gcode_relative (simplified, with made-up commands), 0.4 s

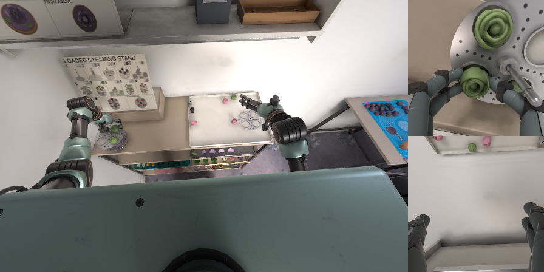R 500 -269 1199, 91 0 -42, 0 100 0, 126, tips 0 -75 146, 12 74 147, -12 74 147. L 537 491 961, 8 2 -100, -26 97 0, 33, tips 0 25 145, 12 -25 146, -12 -25 146. Base. Camera 114 -3 1658, 43 -3 -90, -7 -100 0

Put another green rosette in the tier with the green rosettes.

T2 G91 G1 X0.0 Y0.0 Z0.0 A0.0 B0.0 C0.0 S37.2
T2 M100 (thumb) 0.0 12.2 2.7
T2 M100 (index) 0.0 -10.3 1.8
T2 M100 (middle) 0.0 -10.7 2.0
